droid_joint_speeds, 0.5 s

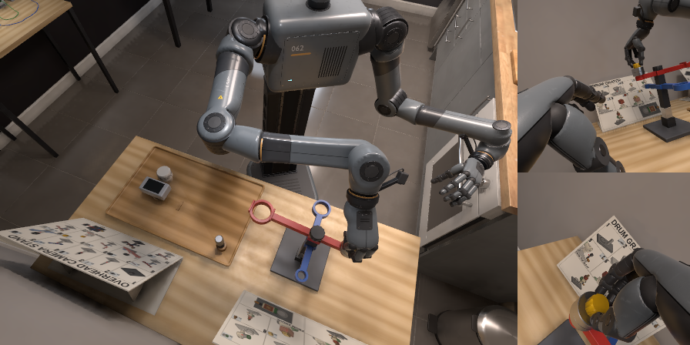R joints 71 38 -63 98 43 -89 79, 647 -23 315, 0 -1 -100, 99 -17 0, 20, tips 15 28 123, 25 66 125, 6 62 124, -13 42 57. L joints 7 19 39 95 93 -96 -43, 494 353 208, 15 -73 -67, -68 41 -60, 96, tips 17 13 122, 29 -106 123, 6 -107 125, -18 -107 121. Torso joints 745. Base. Camera 795 -291 976, -50 9 -86, 16 99 1

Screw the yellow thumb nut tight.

[0.09, -0.24, -0.04, -0.24, -0.04, -0.45, 0.60, 0.95, 0.003, 0.001, -0.002, 0.000, 0.000, 0.000, 0.000, 0.000, 0.000, 0.000, 0.002, 0.000, 0.00, 0.00, 0.00, 0.00, 0.00, 0.00, 0.00, 0.00, 0.000, 0.000, 0.000, 0.000, 0.000, 0.000, 0.000, 0.000, 0.000, 0.000, 0.000, 0.000, 0.000, 0.000, 0.000, 0.000]
